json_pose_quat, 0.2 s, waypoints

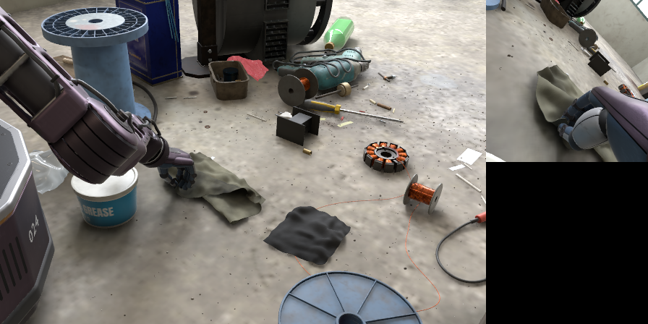R 290 -454 20, 4 -4 -100, 68 -73 5, 0, tips 14 40 100, 17 51 104, 3 48 103, -11 47 102, -23 49 92. Camera -585 -496 636, 84 -10 -54, -11 -99 2
{"arm": {"position": [0.290, -0.454, 0.020], "rotation": [0.024, 0.931, 0.364, 0.010], "gripper": 0.000, "thumb": [0.014, 0.040, 0.100], "index": [0.017, 0.051, 0.104], "middle": [0.003, 0.048, 0.103], "ring": [-0.011, 0.047, 0.102], "little": [-0.023, 0.049, 0.092]}}

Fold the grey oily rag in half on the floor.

{"arm": {"position": [0.305, -0.459, 0.058], "rotation": [0.023, 0.914, 0.404, 0.009], "thumb": [0.015, 0.049, 0.096], "index": [0.017, 0.042, 0.101], "middle": [0.004, 0.045, 0.102]}}
